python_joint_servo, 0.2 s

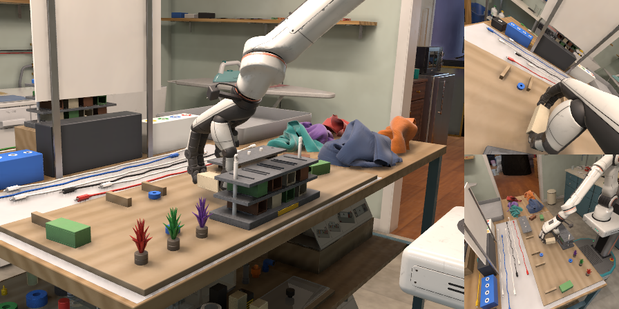R joints -14 15 117 -52 25 59, 637 101 914, -2 0 -100, 97 -23 -2, 66, tips 21 23 176, 34 110 178, 9 111 178, -14 58 81, -31 59 73. Torso joints 499. Base. Camera -74 975 1233, 59 -78 -23, -79 -61 3
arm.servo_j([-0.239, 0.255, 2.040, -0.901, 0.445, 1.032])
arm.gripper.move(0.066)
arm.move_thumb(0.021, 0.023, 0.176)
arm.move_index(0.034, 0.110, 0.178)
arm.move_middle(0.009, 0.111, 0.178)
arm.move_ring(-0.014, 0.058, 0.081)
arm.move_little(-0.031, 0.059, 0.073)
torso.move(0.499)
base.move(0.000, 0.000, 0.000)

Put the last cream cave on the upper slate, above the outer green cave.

arm.servo_j([-0.241, 0.209, 2.029, -0.828, 0.494, 0.926])
arm.gripper.move(0.051)
arm.move_thumb(0.022, 0.035, 0.175)
arm.move_index(0.033, 0.104, 0.178)
arm.move_middle(0.009, 0.105, 0.176)
arm.move_ring(-0.014, 0.060, 0.079)
arm.move_little(-0.031, 0.059, 0.072)
